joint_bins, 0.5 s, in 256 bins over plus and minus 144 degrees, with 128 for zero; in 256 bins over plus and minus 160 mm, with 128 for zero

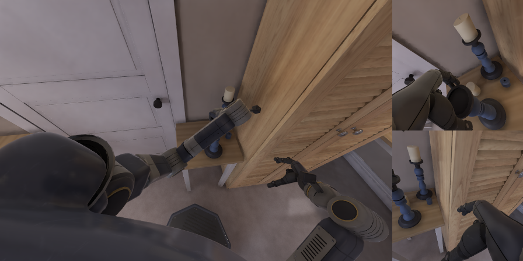R joints -5 -7 26 131 33 -88 10, 382 -188 983, 9 49 -87, 98 -18 0, 96, tips 15 -12 123, 23 106 124, 6 106 125, -10 40 66, -22 39 60. L joints -10 38 -28 90 -20 -111 62, 523 80 987, 0 0 -100, -79 -62 0, 80, tips 15 1 124, 24 -94 125, 6 -94 125, -10 -40 66, -21 -39 60. Torso joints 643. Base. Camera 101 28 1496, 55 23 -80, 39 -92 0

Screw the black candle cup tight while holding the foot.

128 128 128 128 128 128 128 255 128 128 128 128 128 128 128 128 128 128 128 128 128 128 128 128 128 128 129 128 129 127 139 128 118 128 127 135 128 128 135 128 128 128 128 128 128 128 128 128 128 128
